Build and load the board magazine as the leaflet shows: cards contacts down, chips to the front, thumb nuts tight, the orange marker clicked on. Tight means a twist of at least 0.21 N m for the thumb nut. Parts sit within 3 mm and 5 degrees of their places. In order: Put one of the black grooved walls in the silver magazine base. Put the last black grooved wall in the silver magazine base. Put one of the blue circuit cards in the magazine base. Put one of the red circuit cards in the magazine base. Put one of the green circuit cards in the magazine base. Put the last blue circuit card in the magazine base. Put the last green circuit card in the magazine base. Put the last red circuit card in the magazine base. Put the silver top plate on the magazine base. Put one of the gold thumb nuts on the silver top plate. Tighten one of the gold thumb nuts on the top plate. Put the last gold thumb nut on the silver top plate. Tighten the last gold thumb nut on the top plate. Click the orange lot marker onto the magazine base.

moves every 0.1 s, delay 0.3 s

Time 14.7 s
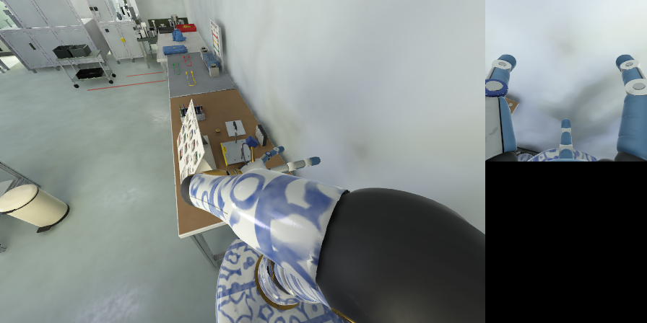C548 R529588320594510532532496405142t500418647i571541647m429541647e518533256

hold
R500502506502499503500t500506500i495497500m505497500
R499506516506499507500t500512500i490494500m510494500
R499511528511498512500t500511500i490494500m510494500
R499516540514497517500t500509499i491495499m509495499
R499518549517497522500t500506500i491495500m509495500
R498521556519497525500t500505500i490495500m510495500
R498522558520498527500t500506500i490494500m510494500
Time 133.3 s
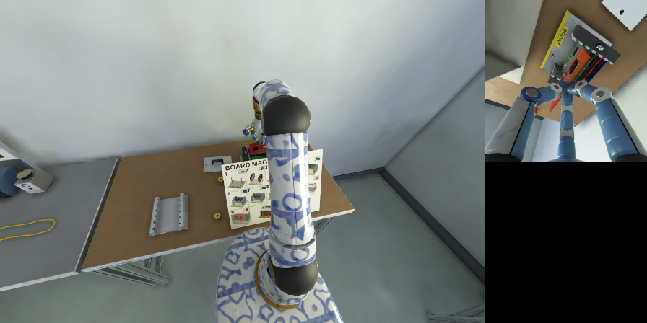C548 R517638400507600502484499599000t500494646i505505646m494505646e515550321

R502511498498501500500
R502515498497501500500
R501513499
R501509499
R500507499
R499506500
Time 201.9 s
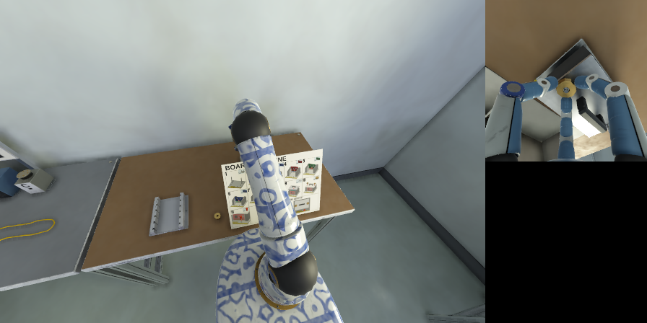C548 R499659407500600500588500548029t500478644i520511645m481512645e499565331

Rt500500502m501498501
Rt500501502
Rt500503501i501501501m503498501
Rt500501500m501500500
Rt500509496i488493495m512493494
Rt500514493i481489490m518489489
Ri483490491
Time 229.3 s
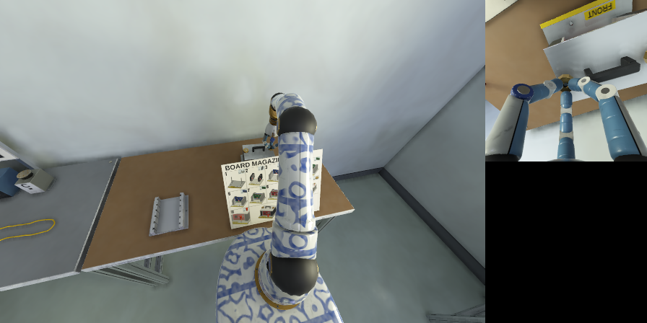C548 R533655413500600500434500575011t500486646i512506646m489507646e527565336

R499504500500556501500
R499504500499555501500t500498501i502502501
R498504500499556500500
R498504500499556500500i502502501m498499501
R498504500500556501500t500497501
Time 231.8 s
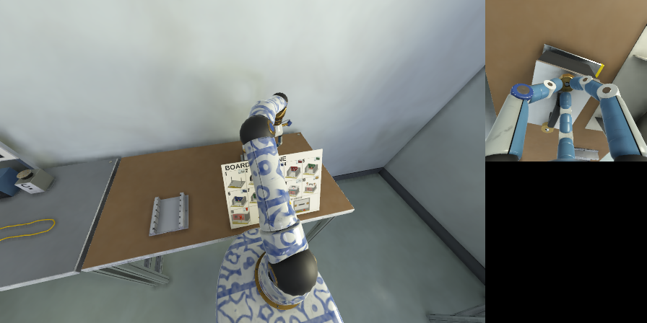C548 R533655413501600500492500400015t500485646i514507647m486507647e504573339

R501496499500477500500
R501497499501456500500i501500500
R500499500501446500500i503498500
R500499500500443500500
R500499500500443500500e509496499
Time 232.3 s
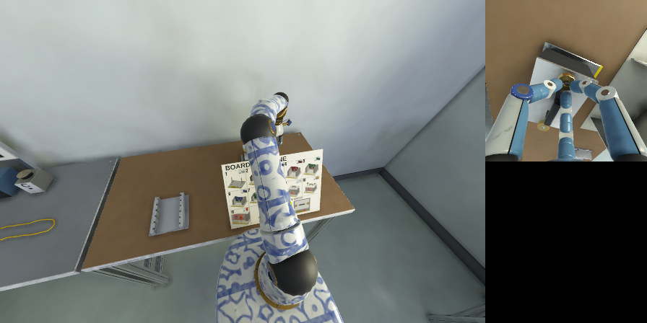C548 R534654412500600500505500400013t500485646i509510647m487507647e505572338

R500499500501443500500i501499500
R500500500501443500500
R501500500501443500500
R501500501500443500500
R500500500500443500500
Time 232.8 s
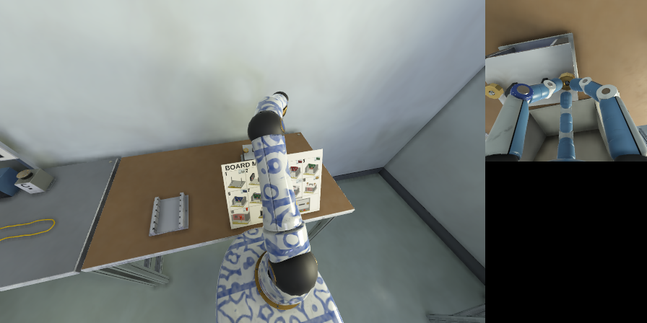C548 R533654412500600500588499453013t500485646i512508647m487507647e510569337

R499500500500443500500
R500499500501443500500
R500499500501443500500
R500500500500443500500
R500500500500443500500
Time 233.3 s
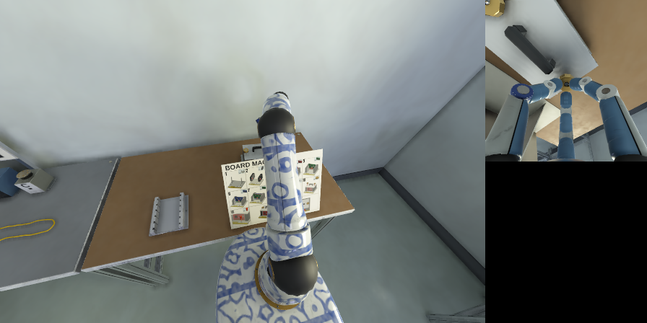C548 R533654413501600500585500553013t500485646i512507647m487507647e516566337

R500500500500443500500
R500499500500443500500
R500500500500443500500
R500500500500443500500
R500500500500443500500
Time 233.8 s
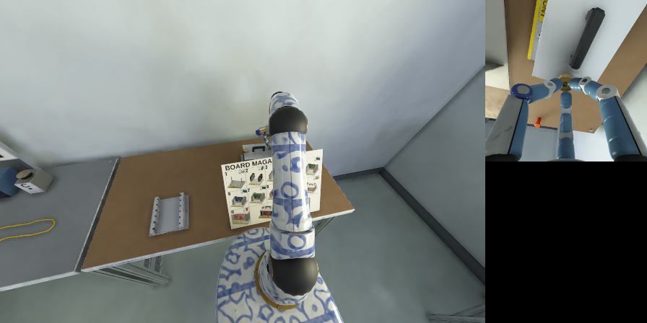C548 R533654413500600500495500600013t500485646i513507647m487507647e523565336

R500500500500444500500
R500500500500443500500
R500500500500443500500
R500500500500443500500
R500500500500443500500
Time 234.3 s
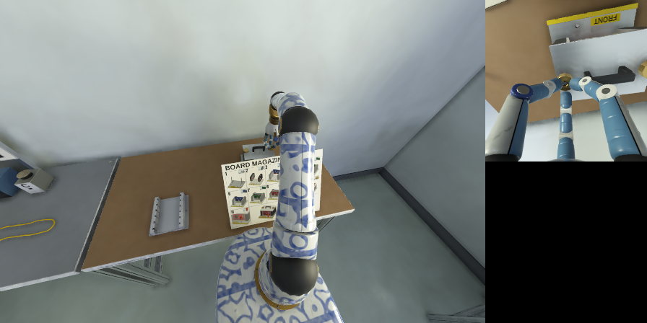C548 R533654413500600500411500546013t500485646i513507647m487507647e529565336

R500500500500443500500
R500500500500443500500
R500500500500443501500
R500500500500443501500
R500501500501447500500
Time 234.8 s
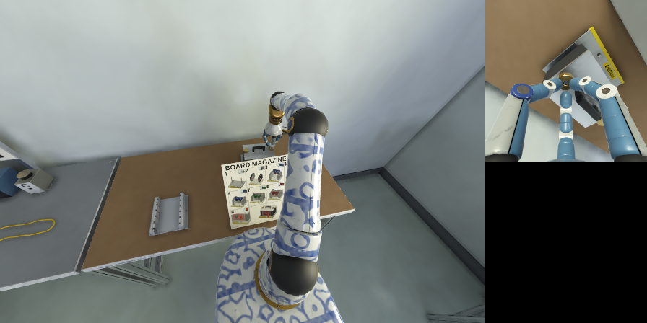C548 R533654413501600499416500445013t500485646i513507647m487507647e535566336

R500505500501467500500
R500508500500491500500
R501506500500521500500
R500505501500545500500
R500505501500556500500m501499499
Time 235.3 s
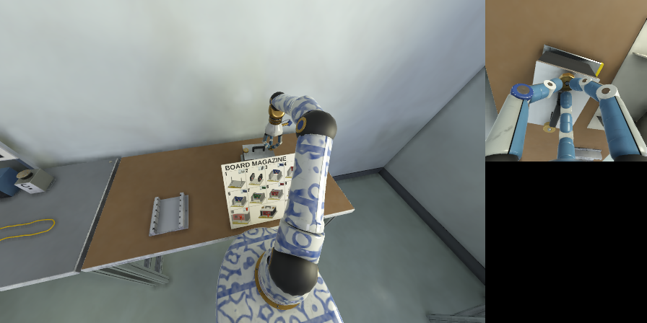C548 R532655413500600500492500400013t500485646i513507647m487507647e541568336

R499505501500558500500i501503501
R499504501500559500500m501497499
R500504501500559500500i501504502m501497499e484498501
R500504500500559500500i501505502m501496499
R500504500499559500500i501505503
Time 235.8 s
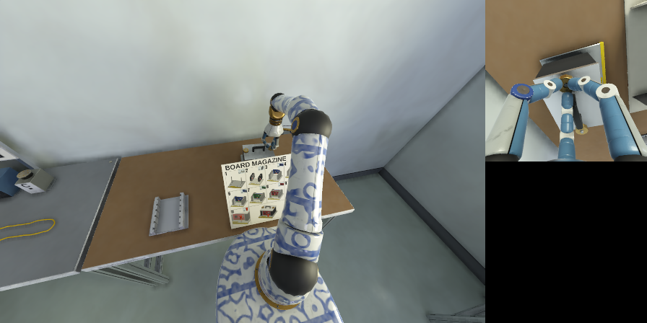C548 R533656413500600500429500430013t500485646i512505645m487509647e537567336

R500504500499558500500i501506503
R499504500500558500500
R499504500500559500500t500501501i502507503
R500504500499559500500m503497499
R500504500499559500500i503508503
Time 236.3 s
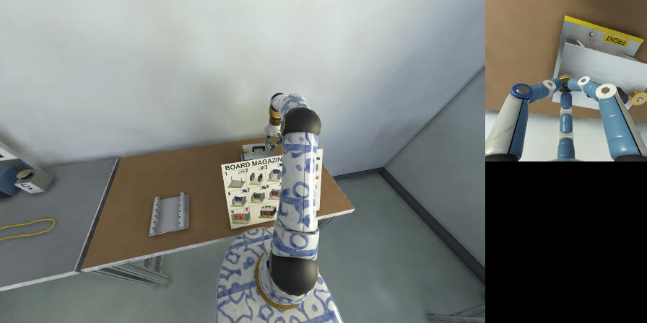C548 R533656413500600500404500528013t500485646i511505645m486508647e530566336

R499504500499558500500i504508504m504496499
R499504500499558500500
R499504500499558500500m505495498
R499505500500559500500i505507503
R499505500500559500500t500500499
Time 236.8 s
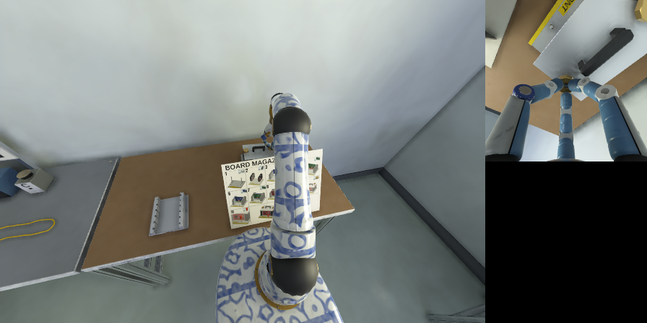C548 R533656413500600500477500597012t500486647i510506646m486508647e524566337

R499505500499558500500i506508503m505495497
R499505500499558501500m506495497
R499505500499559501500
R499505500499559500500i506507504m506495497
R499505501499559500500m506494497e484508503
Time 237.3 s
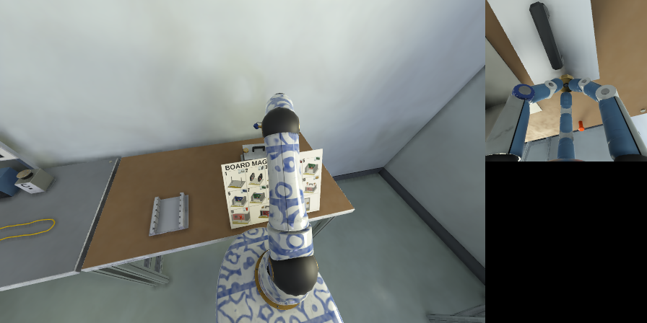C548 R534655413501600500572500569013t500486646i511507646m486508648e517567337

R499505501499559500500i506507504e484508503
R499505500499559501500e486508503
R499505500499558501500i507507504m506494496
R499505500499558500500
R500505501499558500500
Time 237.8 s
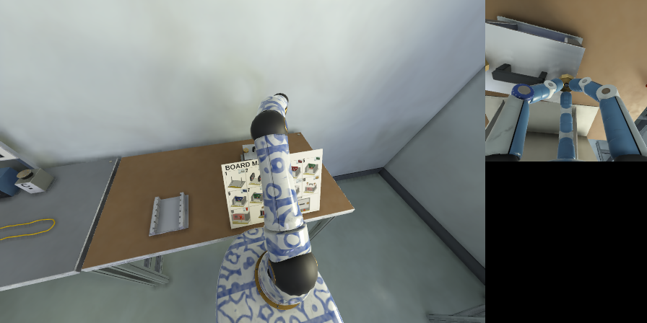C548 R534656413501600500596500471013t500486646i512507646m487508647e511569338

R500505501499559501500i507508504
R500505500499555501500
R500505500499535500500
R501505500499514500500m506496496
R501505500t500500501
